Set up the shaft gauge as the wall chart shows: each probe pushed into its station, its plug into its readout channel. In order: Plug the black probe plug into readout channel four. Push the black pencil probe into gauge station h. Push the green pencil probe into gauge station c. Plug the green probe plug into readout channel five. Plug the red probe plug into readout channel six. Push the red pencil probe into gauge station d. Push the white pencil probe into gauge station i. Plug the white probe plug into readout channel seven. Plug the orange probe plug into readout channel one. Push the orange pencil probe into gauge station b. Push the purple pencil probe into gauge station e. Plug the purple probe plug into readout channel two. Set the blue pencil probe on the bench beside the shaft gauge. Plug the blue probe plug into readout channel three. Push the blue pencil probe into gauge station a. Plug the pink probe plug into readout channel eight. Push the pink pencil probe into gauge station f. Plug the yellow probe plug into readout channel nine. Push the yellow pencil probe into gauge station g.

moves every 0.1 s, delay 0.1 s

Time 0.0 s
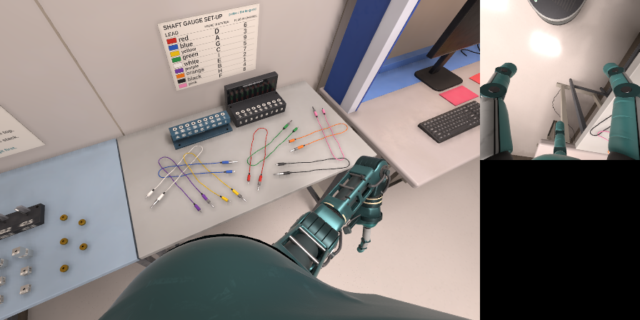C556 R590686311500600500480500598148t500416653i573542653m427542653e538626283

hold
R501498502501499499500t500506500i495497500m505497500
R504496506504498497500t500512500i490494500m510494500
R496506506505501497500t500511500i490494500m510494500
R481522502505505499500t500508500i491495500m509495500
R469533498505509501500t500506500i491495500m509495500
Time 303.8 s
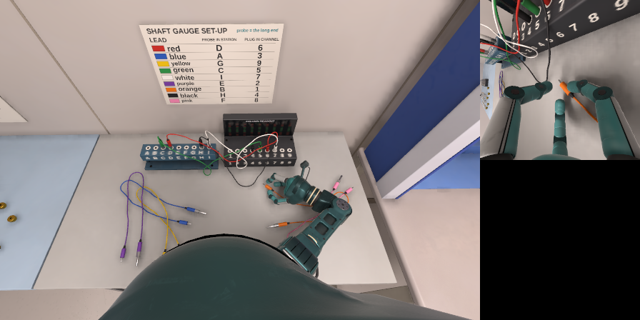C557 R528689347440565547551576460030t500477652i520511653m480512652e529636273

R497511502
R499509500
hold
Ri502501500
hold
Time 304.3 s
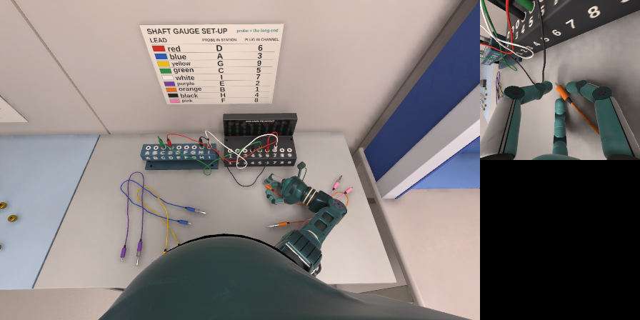C556 R528692349440565547551576460027t500477652i518511652m481511652e531635276

Rm498501501
R500504500i503502501m497502501
Ri504502501m497502502
Ri504502502
Ri504503502m496502502
Ri505503502
Rm495503502
Rt500503500i501501502m499500502
Rt500508500i495497501m505497501
Rt500512500i491495501m509495501
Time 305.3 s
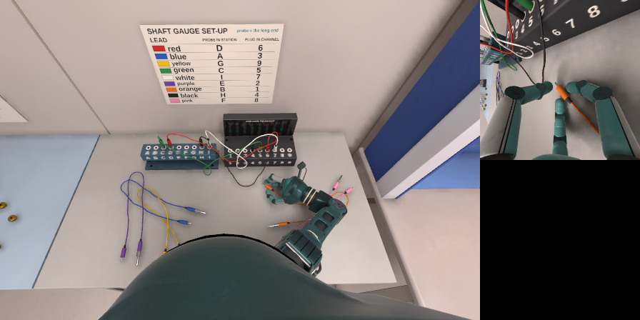C556 R528692349440565547551576460023t500480652i517510652m483510652e531635276

Rt500503499i497498499m503498499
Rt500506497i492495496m508495496
Rt500509494i487492491m513492491
Rt500511494i484491490m516491490
hold
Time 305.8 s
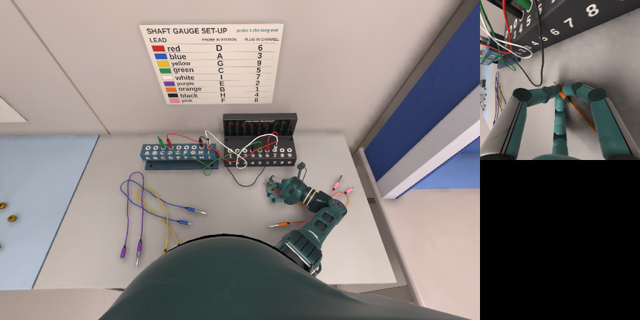C556 R528693348440565547551576460005t500494647i512507651m488507651e531635275

Rt500502499
hold
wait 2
R499497500
R499492500
R500488500
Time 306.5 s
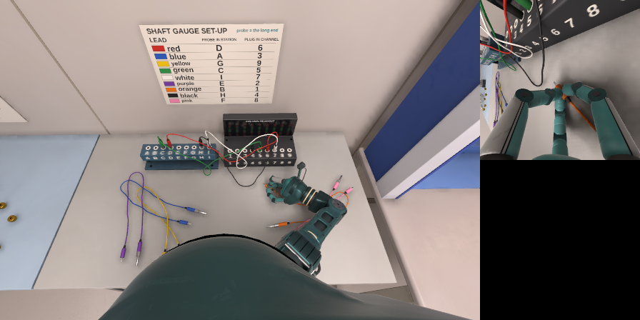C557 R528691348440565547551576460004t500496646i512507651m489507651e529636274

R500486499
R500482499
R500480500
R499482500
R499486500
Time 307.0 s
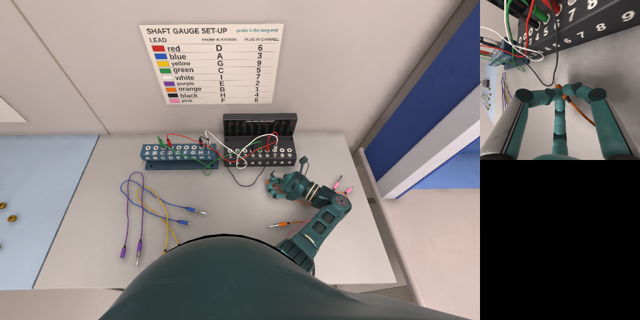C556 R528682348440565547551576460004t500496646i512507651m489507651e525639271

R500491500
R500495500
R500497500
hold
hold
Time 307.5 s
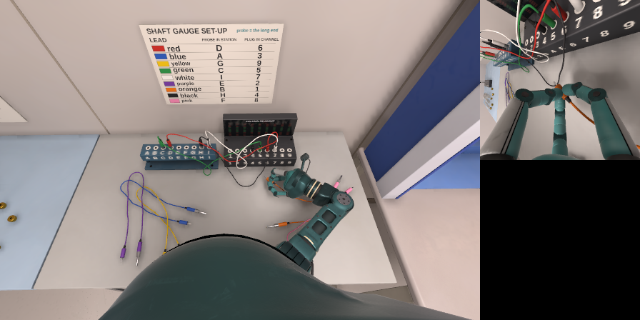C556 R528679348440565547551576460004t500496646i512507651m489507651e525639270

hold
R500492500
R501482500
R503472501501500501500
R506466502
R509461502502500501500
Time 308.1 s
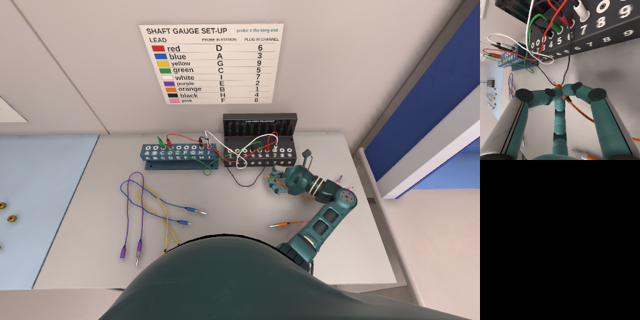C556 R529670349440564547550577460004t500496646i512507651m489507651e525639269

R512458502502500502500
R513458501503500502500
R513458500503500502500
R513458498503500503500
R514458496503500502500
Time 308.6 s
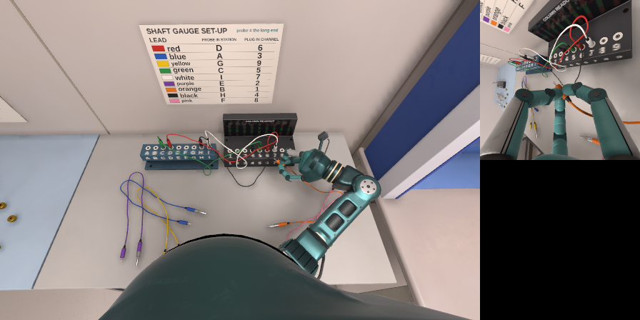C557 R535647349438560550548580464004t500496646i512507651m489507651e530636272

R514458495503500502500
R513458495503499502500
R512458494503499502500
R512458493503499501500
R512458492503499501500
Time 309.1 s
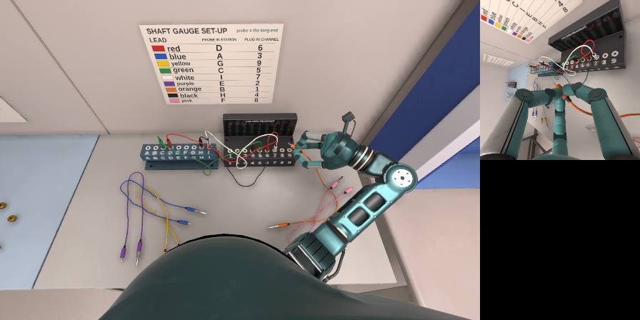C557 R542624346436555553546583469004t500496646i512507651m489507651e539630274

R512458492503499502500
R512458493502500502500
R511458493502500501500
R511458493502500502500
R511458494503500502500
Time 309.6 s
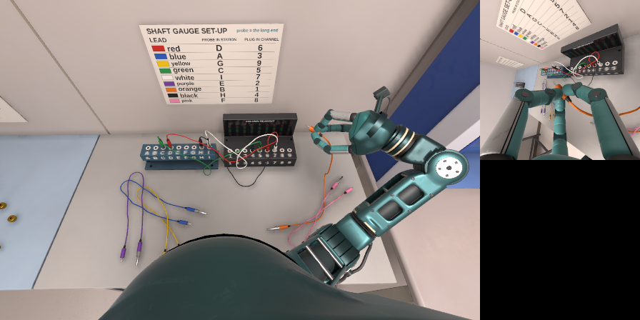C556 R549601342434552555544585473004t500496646i512507651m489507651e549622276

R510458494503500502500
R510458493502500502500
R510458493502500502500
R510458493503501502500
R509457493503501502500
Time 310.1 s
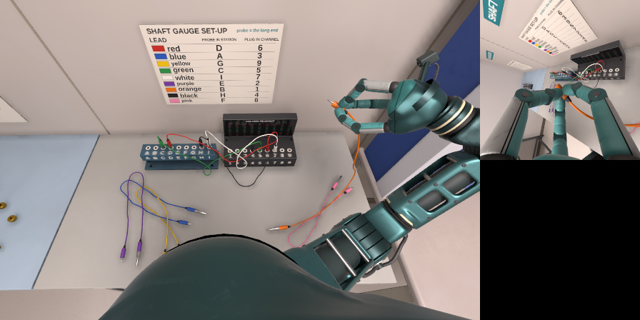C557 R555578338432547557541588476004t500496646i512507651m489507651e559610278

R509457492502500502500
R509458491502500502500
R508458491503501502500
R508457491503501502500
R508457490
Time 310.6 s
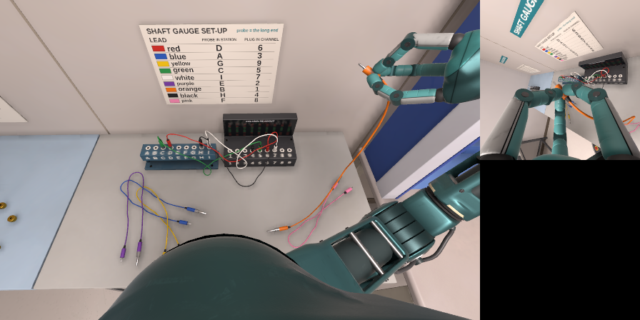C557 R559554334431542560538591480004t500496646i512507651m489507651e568595277

R507457490502500501500
R507458490503501502500
R506458490503501502500
R506457490502501502500
R505457489502501502500
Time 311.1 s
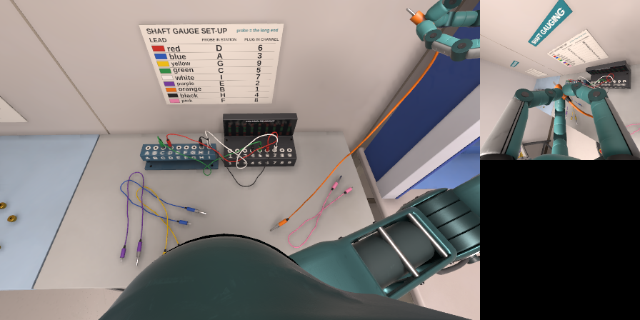C557 R563531329431537562535592483004t500496646i512507651m489507651e575577275

R505457489503502502500
R505457490503502502500
R504458490502502502500
R502462490502501502500
R501467491502501502500
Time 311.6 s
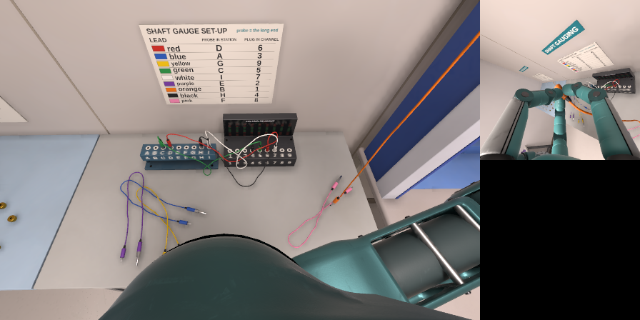C556 R566507323431532565531594486004t500496646i512507651m489507651e578559271

R501474493502502502500
R501480494
R500487496
R500492498
R500496499501500501500
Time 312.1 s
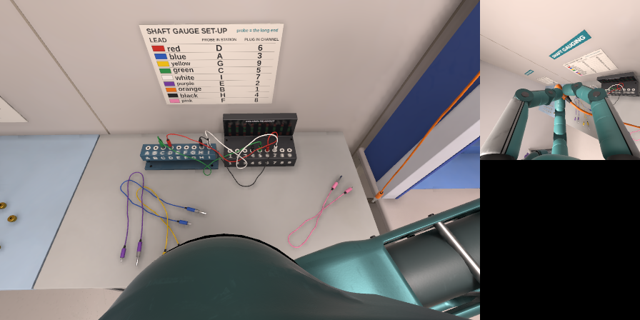C556 R567496320432530567529595488004t500496646i512507651m489507651e578551269

hold
hold
hold
hold
hold
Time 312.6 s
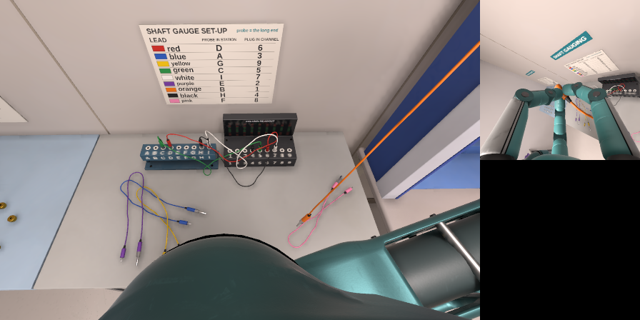C557 R567495320431528567528595488004t500496646i512507651m489507651e578552268

hold
hold
hold
hold
hold
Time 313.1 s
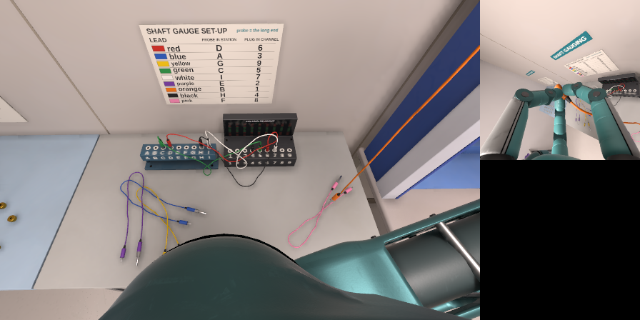C557 R567495320431528567528595488004t500496646i512507651m489507651e578552268

hold
hold
hold
hold
hold
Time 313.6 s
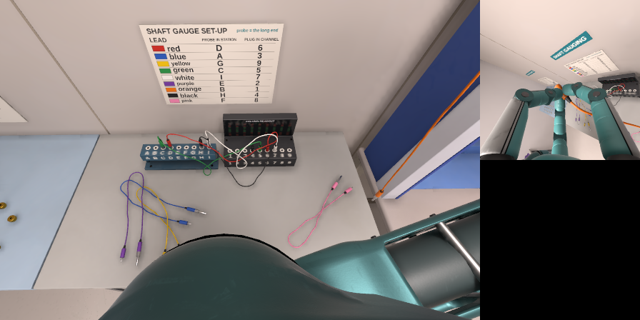C556 R567495320431528567528595488004t500496646i512507651m489507651e578552268

hold
R493504503499497500500
R487508505499494500500
R483511507499492500500
R482512508499490501500
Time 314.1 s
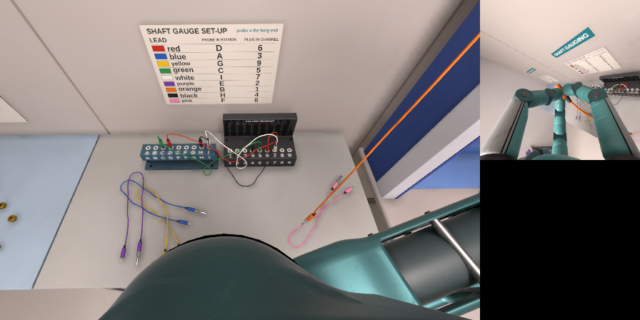C556 R563498321428529563529595489004t500496646i512507651m489507651e577554272

R481512508499489501500
R480513507499490501500
R479514507498489501500
R477515508498488501500
R471518510498485501500
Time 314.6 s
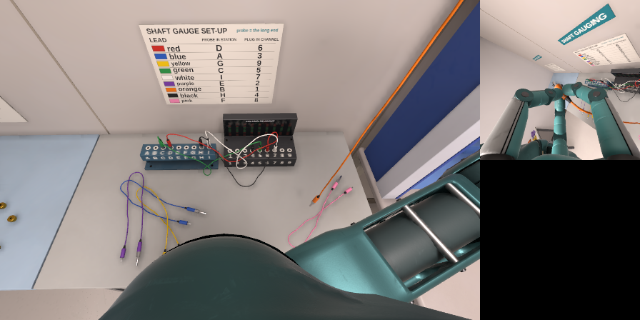C556 R552505324416529546529596492004t500496646i512507651m489507651e573562282

R464522512498482501500
R461524513498481502500
R460525513498481502500
R459525513498481502500
R458525512497481502500
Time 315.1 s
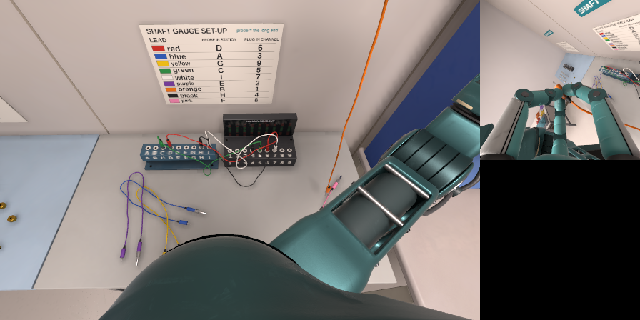C557 R532517330405527515527596498004t500496646i512507651m489507651e561574299

R458526511497481502500
R458526509497481502500
R458527506497481502500
R459529502497482502500
R461531499496482501500
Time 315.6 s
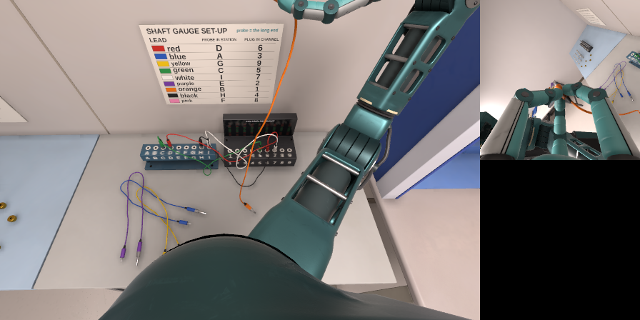C557 R511530333404523482523597502004t500496646i512507651m489507651e545585310

R463531495495481501500
R465531492495481501500
R466532490495482501500
R466533489495482501500
R466534487495482500500
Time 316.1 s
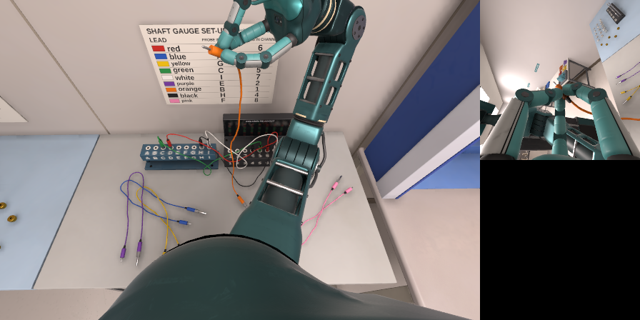C557 R489549329418517445520598500004t500496646i512507651m489507651e521603315

R467533486495482500500
R467533485494482500500
R467533483494481500500
R467532482494482500500
R470530483495484500500
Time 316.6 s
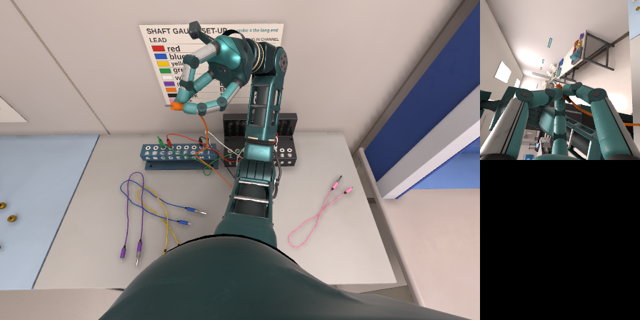C557 R472567319442509419520598497004t500496646i512507651m489507651e501617310

R474526484496486500500
R480520487496489500500
R485515490497492500500
R490510493498495500500
R494506495499497500500
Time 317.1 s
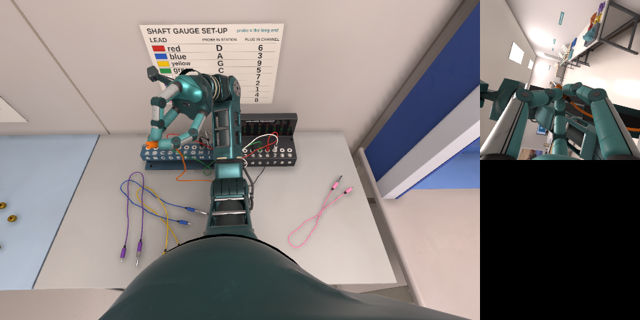C556 R461578312460502408521598494004t500496646i512507651m489507651e492622305

hold
hold
hold
hold
hold
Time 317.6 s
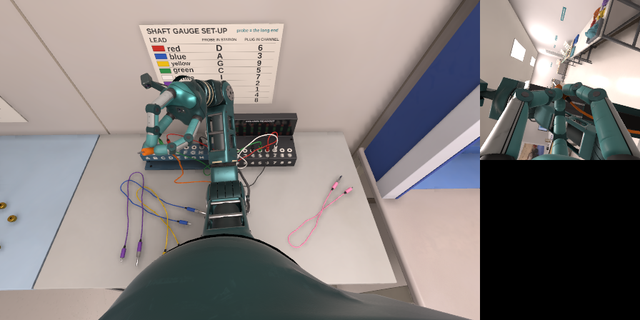C556 R460580311463502407521598493004t500496646i512507651m489507651e491623304

hold
hold
hold
hold
hold
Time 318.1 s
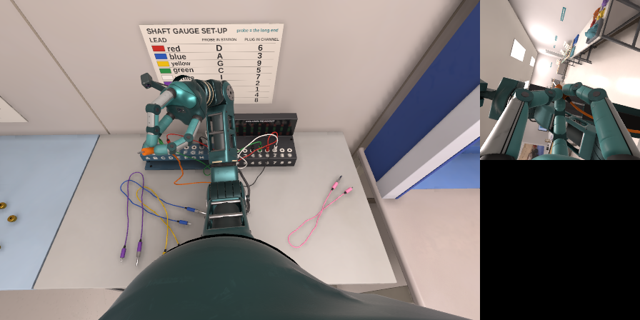C556 R460580311463502407521598493004t500496646i512507651m489507651e491623304

R495507500504503500500
R490515500509507500500
R486523501514511499500
R483528502518514498500
R480533505520516498500
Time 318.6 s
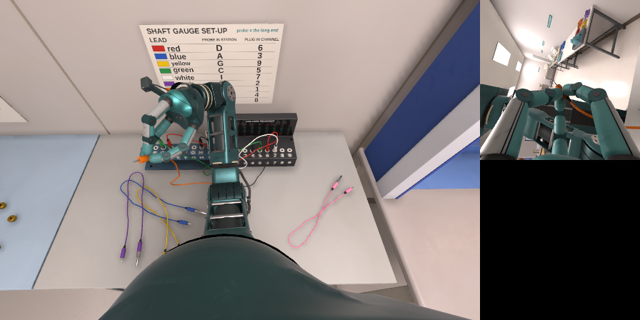C557 R454590312449520416522597509004t500496646i512507651m489507651e492624303

R479536508522517499500
R480537511523517499500
R480538514523516498500
R481539517524516498500
R483540518525515498500
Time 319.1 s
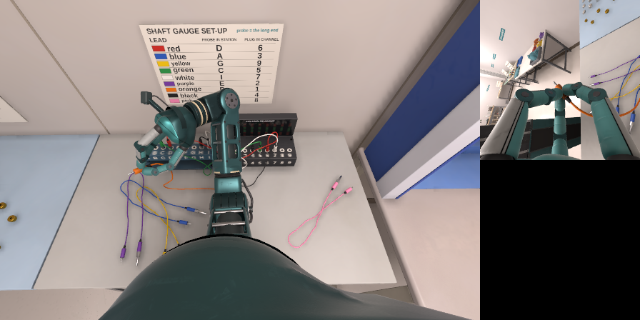C557 R442611319429550451532585541004t500496646i512507651m489507651e493629297

R485542519525514498500
R487544520525512497500
R492545520526511497500
R496545519527509496500
R501544519528507495500
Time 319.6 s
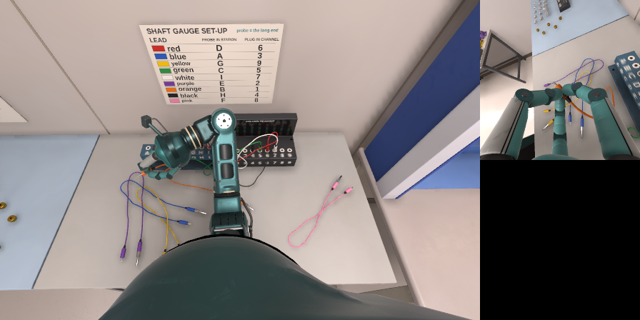C557 R436634330425566491546561564004t500496646i512507651m489507651e493635289

R506542518528505494500
R513539517528503494500
R519536516528502493500
R525532516527500492500
R531527516527499492500
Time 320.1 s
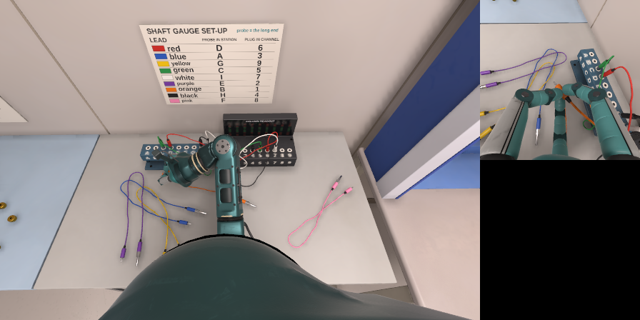C556 R444657342435567535555511583004t500496646i512507651m489507651e495643274

R537523516527498491500
R540519516527496490500
R541515516526494489500
R542512516525493488500
R540510517523491486500
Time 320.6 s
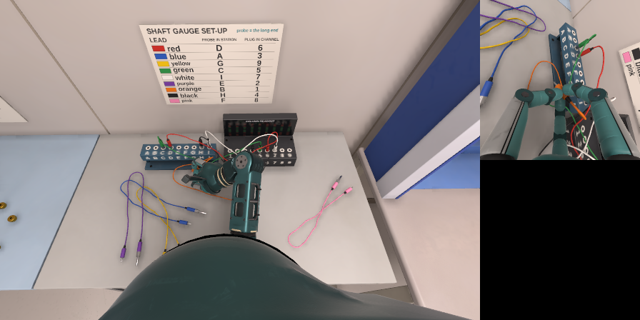C556 R466667352441554560545460580004t500496646i512507651m489507651e500645268

R537508518521488485500
R532506521518486484500
R527504523516485482500
R522502524513483482500
R518500525511481482500
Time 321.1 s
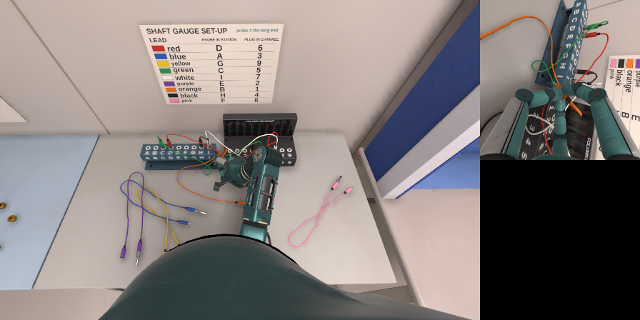C556 R483670363439551561507427568004t500496646i512507651m489507651e504641277

R515497526509480481500
R511495526507480481500
R508493525506480482500
R507492523504479482500
R506492520503481484500
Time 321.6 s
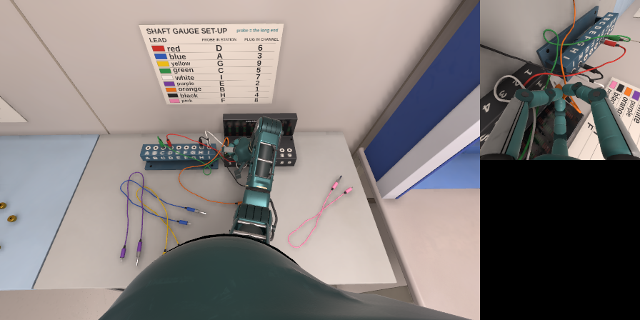C557 R489668376438565544458425551004t500496646i512507651m489507651e506630296

R504493517502483486500
R503499512501487489500
R502505508500491492500
R501510504500495495500
R501510501
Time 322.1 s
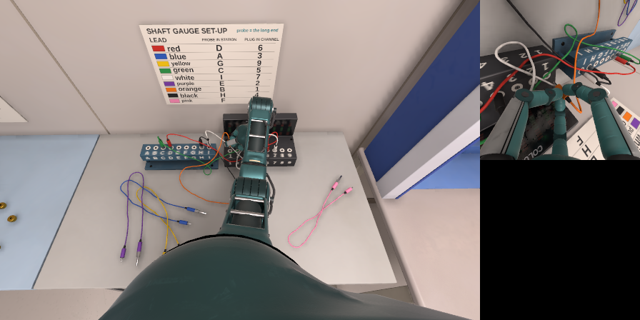C557 R491669382442575531435434537004t500496646i512507651m489507651e505621305

R500507500t500501500m516491491
hold
Ri484491491
Rt500501500
hold
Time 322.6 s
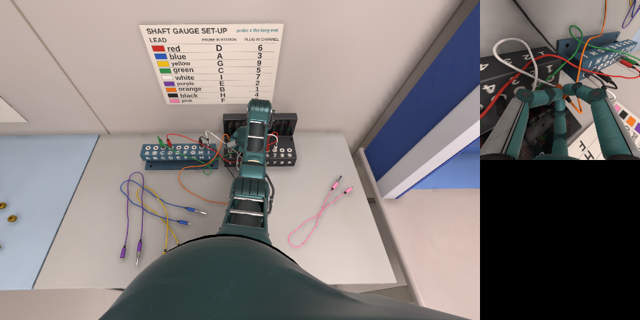C556 R491670382442575532435434537003t500496646i512507651m489506651e504622305

Rm516491490
Rt500502499i483490490
hold
hold
Rm517490490
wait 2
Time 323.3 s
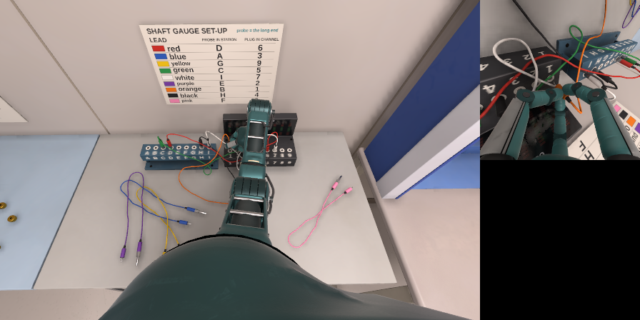C556 R491670382442575532435434537003t500497646i512507651m489506651e504622305

R500502500500499499500
R501504500500499498500
R500505500
R500505500
R500505500
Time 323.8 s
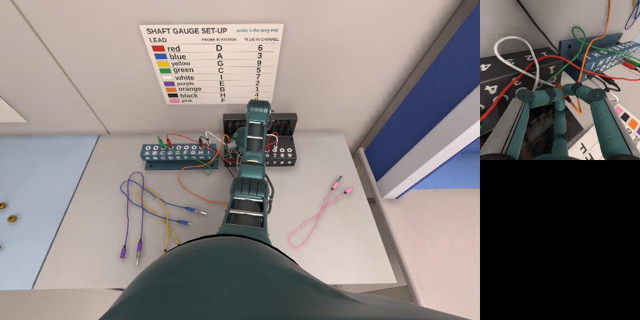C556 R491672382443576531433435537003t500497646i512507651m489506652e504622305

R500504500
R500504500
R500504500
R500504500
R499504500
